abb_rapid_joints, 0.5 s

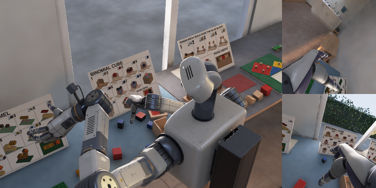R joints 34 22 -50 125 -3 -103 83, 522 -80 990, 31 20 -93, 86 -47 19, 72, tips 15 -12 123, 16 105 124, 6 43 75, -10 40 66, -22 39 60. L joints 27 120 9 137 -105 94 3, 403 438 1355, 93 16 -34, 28 -89 35, 96, tips 15 12 123, 21 -106 124, 4 -106 125, -13 -107 122, -28 -104 102. Torso joints 745. Base. Camera -484 860 2225, 54 -55 -63, -71 -71 1
T_ROB_R: MoveAbsJ [34.3,22.5,-50.3,124.7,-3.4,-102.8,83.2], vmax, fine, tool0;
T_ROB_R: g_MoveTo 71.6;
T_ROB_R: Set_thumb [15.1,-12.3,123.0];
T_ROB_R: Set_index [15.6,105.5,123.8];
T_ROB_R: Set_middle [5.7,43.1,74.6];
T_ROB_R: Set_ring [-10.1,40.2,66.0];
T_ROB_R: Set_little [-21.6,38.8,59.5];
T_ROB_L: MoveAbsJ [27.2,120.4,9.3,137.0,-104.5,94.3,3.0], vmax, fine, tool0;
T_ROB_L: g_MoveTo 96.0;
T_ROB_L: Set_thumb [15.0,12.0,123.1];
T_ROB_L: Set_index [21.1,-105.6,124.2];
T_ROB_L: Set_middle [3.9,-106.2,125.3];
T_ROB_L: Set_ring [-12.6,-106.9,121.5];
T_ROB_L: Set_little [-28.1,-104.4,102.2];
Set_torso [744.8];
Set_base [0.0,0.0,0.0];

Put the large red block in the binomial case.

T_ROB_R: MoveAbsJ [36.1,24.4,-53.4,124.5,6.7,-106.3,95.3], vmax, fine, tool0;
T_ROB_R: g_MoveTo 71.0;
T_ROB_R: Set_thumb [14.9,-11.9,123.1];
T_ROB_R: Set_index [15.8,105.6,124.2];
T_ROB_R: Set_middle [5.7,43.1,74.5];
T_ROB_R: Set_ring [-10.7,39.7,66.5];
T_ROB_R: Set_little [-20.9,38.5,59.7];
T_ROB_L: MoveAbsJ [27.2,120.5,9.4,136.9,-104.5,94.3,2.9], vmax, fine, tool0;
Set_base [0.0,-0.2,0.0];
